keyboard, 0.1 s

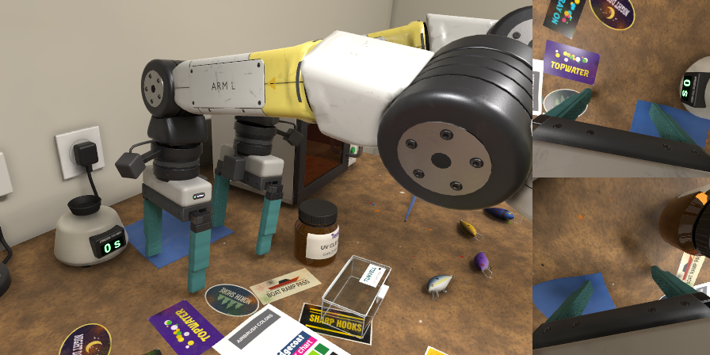R -41 354 587, -14 98 -14, 69 0 -72, 110. L -135 356 496, -8 99 -9, -69 0 72, 110. Camera 379, 1 39 92, 100 -2 0

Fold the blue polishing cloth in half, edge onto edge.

R> f3 L> a1 f2
